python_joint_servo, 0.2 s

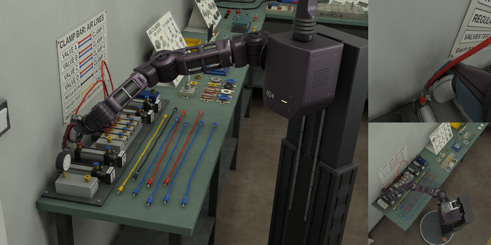R joints 76 37 -103 52 -137 64 -38, 658 -396 112, 50 -4 -86, -8 -100 1, 0, tips 13 32 104, 14 46 105, 6 37 60, -8 34 53, -18 33 49. Torso joints 770. Base. Camera 1131 990 924, -50 -74 -45, -84 55 3
arm.servo_j([1.329, 0.643, -1.792, 0.900, -2.396, 1.121, -0.655])
arm.gripper.move(0.000)
arm.move_thumb(0.013, 0.032, 0.104)
arm.move_index(0.014, 0.046, 0.105)
arm.move_middle(0.006, 0.037, 0.060)
arm.move_ring(-0.008, 0.034, 0.053)
arm.move_little(-0.018, 0.033, 0.049)
torso.move(0.770)
base.move(0.000, 0.000, 0.000)

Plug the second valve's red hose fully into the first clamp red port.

arm.servo_j([1.318, 0.631, -1.792, 0.874, -2.395, 1.107, -0.660])
arm.gripper.move(0.001)
arm.move_thumb(0.016, 0.056, 0.092)
arm.move_index(0.018, 0.026, 0.094)
arm.move_middle(0.006, 0.037, 0.059)
arm.move_ring(-0.008, 0.034, 0.052)
arm.move_little(-0.017, 0.033, 0.047)
base.move(0.000, 0.000, -0.001)
